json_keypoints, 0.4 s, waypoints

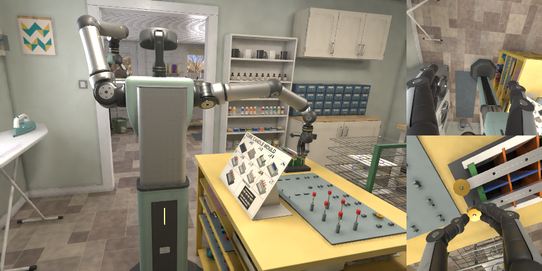R 78 -874 946, 2 0 -100, 95 -32 2, 18, tips 0 -18 145, 23 11 145, 0 18 147, -23 79 144. L 508 225 1362, 0 0 -100, 0 -100 0, 126, tips 0 76 145, 23 -74 147, 0 -74 147, -23 -74 147. Base. Camera -1130 69 1432, 93 -24 -26, -24 -97 3
{"right": {"points": [75.3, -873.4, 1066.4, 60.0, -867.6, 946.0, 96.1, -879.8, 946.9], "thumb": [0.0, -17.9, 144.8], "index": [23.0, 11.5, 145.3], "middle": [0.0, 17.9, 146.6], "ring": [-23.0, 79.2, 144.4]}, "left": {"points": [507.7, 224.6, 1481.7, 507.6, 151.7, 1361.6, 507.8, 297.8, 1361.8], "thumb": [0.0, 75.7, 144.9], "index": [23.0, -74.1, 146.5], "middle": [0.0, -74.1, 146.5], "ring": [-23.0, -74.1, 146.5]}, "base": [0.0, 0.0, 0.000]}

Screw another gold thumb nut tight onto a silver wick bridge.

{"right": {"points": [72.4, -868.8, 1067.1, 69.5, -859.1, 947.0, 77.1, -881.2, 947.3], "thumb": [0.0, -7.8, 140.8], "index": [23.0, 7.1, 143.8], "middle": [0.0, 6.5, 142.8], "ring": [-23.0, 77.7, 145.3]}, "left": {"points": [507.8, 224.5, 1481.6, 507.7, 151.6, 1361.5, 507.8, 297.7, 1361.7]}, "base": [-0.1, 0.0, 0.000]}
